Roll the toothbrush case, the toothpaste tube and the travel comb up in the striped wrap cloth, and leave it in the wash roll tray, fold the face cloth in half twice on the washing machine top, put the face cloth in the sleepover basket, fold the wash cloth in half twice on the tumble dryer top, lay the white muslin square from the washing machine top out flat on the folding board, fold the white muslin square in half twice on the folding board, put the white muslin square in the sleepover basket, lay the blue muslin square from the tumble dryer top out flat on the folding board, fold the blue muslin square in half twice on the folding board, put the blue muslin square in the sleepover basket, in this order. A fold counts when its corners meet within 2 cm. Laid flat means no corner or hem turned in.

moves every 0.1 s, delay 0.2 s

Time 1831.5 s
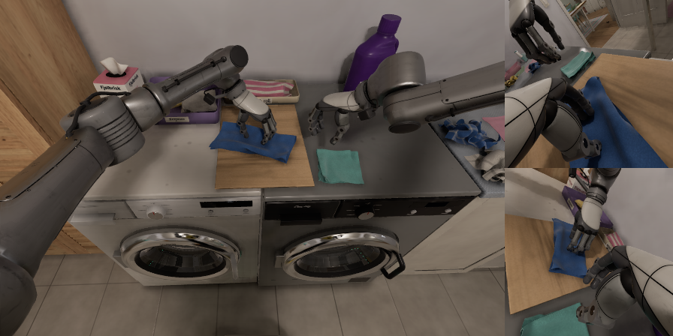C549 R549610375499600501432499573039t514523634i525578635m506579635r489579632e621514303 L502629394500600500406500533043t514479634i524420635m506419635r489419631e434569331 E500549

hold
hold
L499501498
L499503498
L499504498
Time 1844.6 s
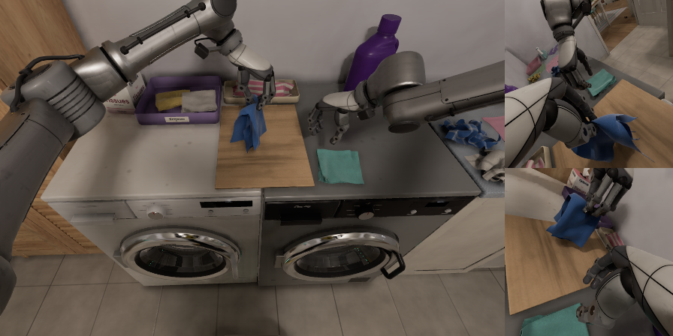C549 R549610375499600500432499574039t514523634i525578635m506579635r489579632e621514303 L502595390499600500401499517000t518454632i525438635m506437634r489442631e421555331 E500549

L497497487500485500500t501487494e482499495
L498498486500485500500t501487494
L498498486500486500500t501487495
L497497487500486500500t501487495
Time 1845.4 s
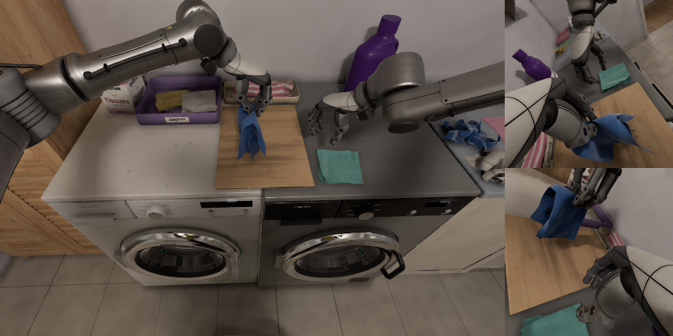C549 R549610375499600500432499573039t514523634i525578635m506579635r489579632e621514303 L500593380498600499403498474000t518454632i525438635m506437634r489442631e404555326 E500549

L498498485499486501500t501487494
L499499484499486501500t501487494
L500499482499486501500t501487494
L500499481499485501500t501487495
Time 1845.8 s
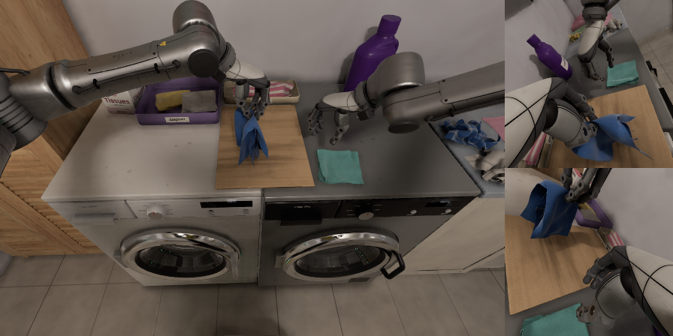C549 R549610375499600500432499573039t514523634i525578635m506579635r489579632e621514303 L499593375497600498411497454000t518454632i525438635m506437634r489442631e400555325 E500549

L500499481498485502500t501487495e499496500
L499499482498486502500t501487495e501496501
L499499482498486502500t501487495
L500499482498486501500t501487495
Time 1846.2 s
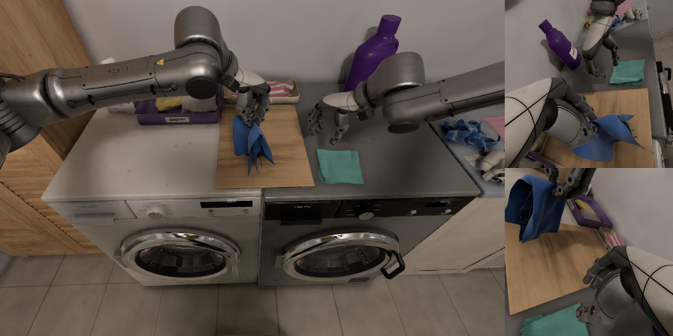C549 R549610375499600500432499574039t514523634i525578635m506579635r489579632e621514303 L499593367496600495424494436000t518454632i525439635m506438634r489442631e399554324 E500549

L500499482499486501500t501487495
L499499481499486502500t501487494
L499499481498486502500t501487494
L500499482498486502500t501487494
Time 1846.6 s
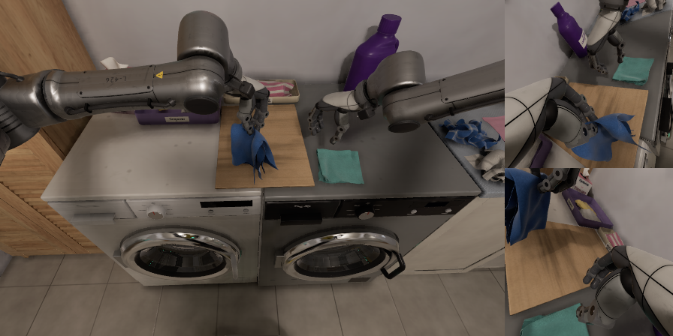C549 R549609375499600501432499573039t514523634i525578635m506579635r489579632e621514303 L499592360496600492439491421000t518454632i525439635m506438634r489442631e399554324 E500549

L500501481498486502500t501487495
L501503480497486502500t501487495
L501504479496486501500t501487495
L501504479495486501500t501487495
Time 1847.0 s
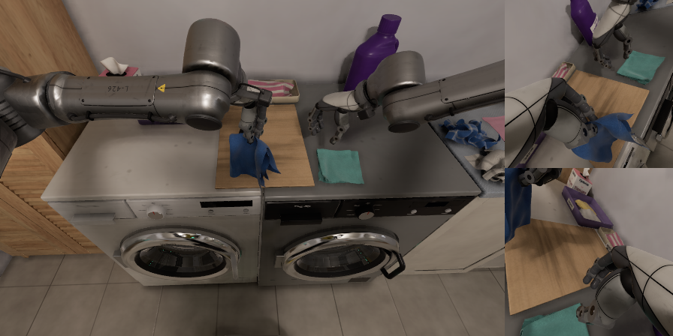C549 R549609375500600500432499573039t514523634i525578635m506579635r489579632e621514303 L499592353495599489457488411000t518454632i525439635m506438634r489442631e402554326 E500549

L501505479495486502500t501487495
L501505479496486502500t501487495
L501505479496486501500t501487495e510495504
L501505479496487501500t501487494e508486504
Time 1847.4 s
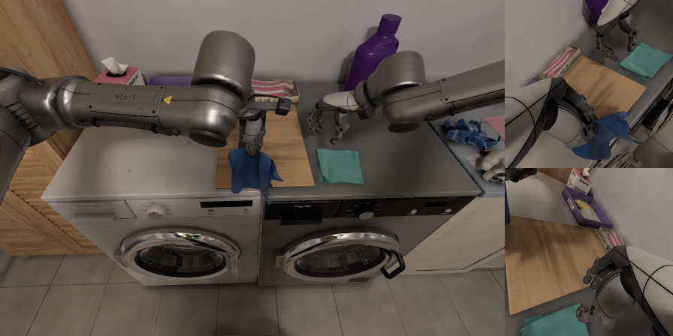C549 R549609375500600501432499574039t514523634i525578635m506579635r489579632e621514303 L500595344497598482477482404000t518454632i525439635m506438634r489442631e407555327 E500549

L500509482496489501500t501487494e507491503
L499515487496492501500t501487494e506503502
L499521492495496501500t501486495
L499525495495499501500t501486495
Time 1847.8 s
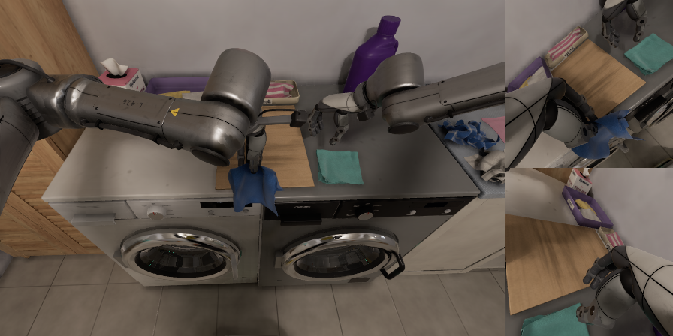C549 R549610375500600500432499573039t514523634i525578635m506579635r489579632e621515303 L500599336500597476496476403000t518454632i525439635m506438634r489442631e410552329 E500549

L499526496496500500500t501486495
L499527495496500500500t501486494m500505498
L499520496t501486494
Lt501486494
